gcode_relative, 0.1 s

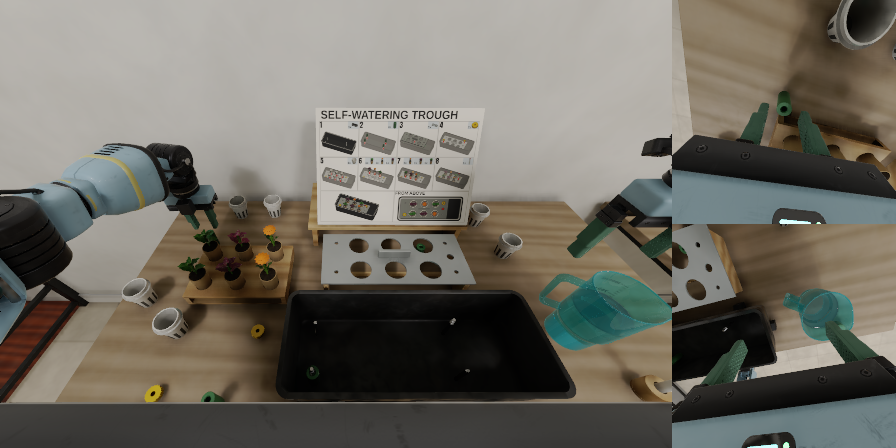R 381 -448 1100, 0 0 -100, 0 -100 0, 110. L 626 375 906, 0 0 -100, 6 -100 0, 42. Base. Head 0 46. Camera 138 0 1407, 70 0 -72, 0 -100 0

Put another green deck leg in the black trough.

T2 G91 G1 X-0.1 Y-0.3 Z-7.7 A0.0 B0.0 C0.0 S41.0
